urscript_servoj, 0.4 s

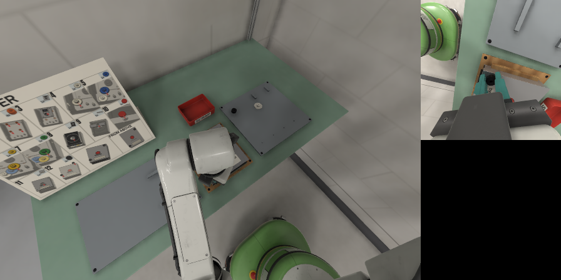R joints -104 41 98 132 -47 -115 -140, 580 94 55, 0 -1 -100, 88 47 0, 21. Torso joints 508. Base. Head -34 64. Camera 493 160 540, 36 -25 -90, -57 -82 0
servoj([-1.8224, 0.7235, 1.7184, 2.3079, -0.8223, -2.0097, -2.4380])
rq_move(199)
set_torso([0.508])
set_base([0.000, 0.000, 0.0000])
set_head([-0.6019, 1.1190])

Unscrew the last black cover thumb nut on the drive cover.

servoj([-1.8228, 0.7234, 1.7188, 2.3070, -0.8222, -2.0089, -2.4373])
rq_move(166)
set_base([0.000, 0.000, 0.0001])
